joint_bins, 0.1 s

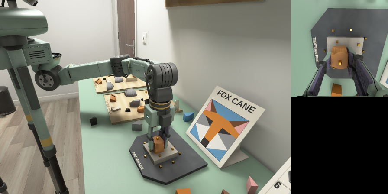R joints 42 101 84 71 -98 -100 -5, 352 -597 917, 0 1 -100, 95 -33 0, 34. Torso joints 610. Base. Camera 11 -869 1311, 64 62 -45, 71 -71 2

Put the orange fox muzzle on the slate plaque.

128 128 128 128 128 128 128 55 128 128 128 128
